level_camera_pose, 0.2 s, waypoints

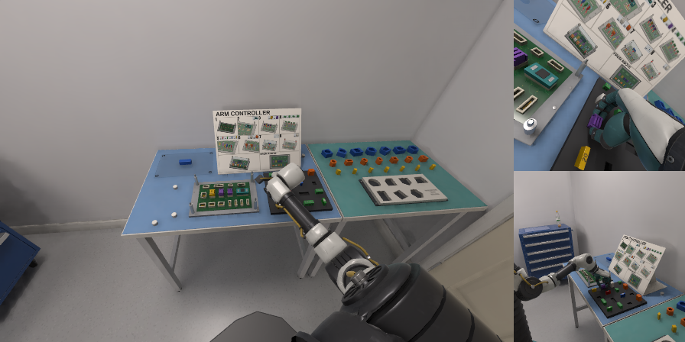R 101 649 576, 0 100 0, -10 0 99, 21, tips 15 28 124, 24 64 125, 6 64 125, -10 42 57, -22 41 52. Base. Head -36 40. Camera 687, 2 68 74, 100 -3 0
R525662394500600500490500599021t500500500i500500500m500500500r500500500l500500500 B500500500 E500500

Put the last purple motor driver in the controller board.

R525659394500600500489500599006t503529489i498485495m499487494l501499500 B500500501
